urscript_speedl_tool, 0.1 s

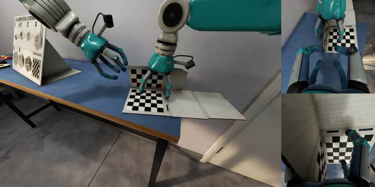R 56 190 314, -11 99 9, -82 -4 -57, 113, tips 0 -63 123, 63 0 123, 0 63 123, -63 0 123. L -73 123 320, 68 73 8, 51 -39 -77, 47, tips 0 30 123, 29 0 123, 0 -30 123, -30 0 123. Base. Head 3 36. Camera 1038, 0 58 81, 100 0 0

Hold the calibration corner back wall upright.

speedl(in_tool([0.000, 0.000, 0.000, 0.00, 0.00, 0.00]), a=5) # right
rq_move(28) # right
set_thumb([0.000, 0.000, 0.000]) # right
set_index([0.000, 0.000, 0.000]) # right
set_middle([0.000, 0.000, 0.000]) # right
set_ring([0.000, 0.000, 0.000]) # right
speedl(in_tool([0.070, 0.043, 0.111, -0.02, -0.06, 0.10]), a=5) # left
rq_move(161) # left
set_thumb([0.000, 0.000, 0.000]) # left
set_index([0.000, 0.000, 0.000]) # left
set_middle([0.000, 0.000, 0.000]) # left
set_ring([0.000, 0.000, 0.000]) # left
set_base([0.000, 0.000, 0.00])
set_head([0.00, 0.00])
